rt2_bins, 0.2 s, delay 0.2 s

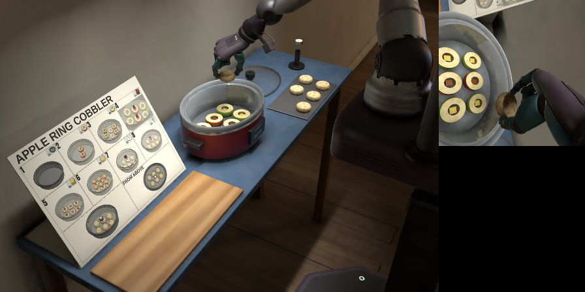R 584 -75 183, 23 -21 -95, 66 75 -1, 30, tips 15 15 125, 15 75 126, 6 45 63, -10 42 56, -22 42 51. Base. Camera -172 1027 890, 47 -66 -59, -82 -57 -2

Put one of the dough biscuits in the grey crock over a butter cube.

0 128 129 110 129 128 128 216 128 128 128 128 128 128 128 128 128 128 128 128 128 128 128 128 128 128
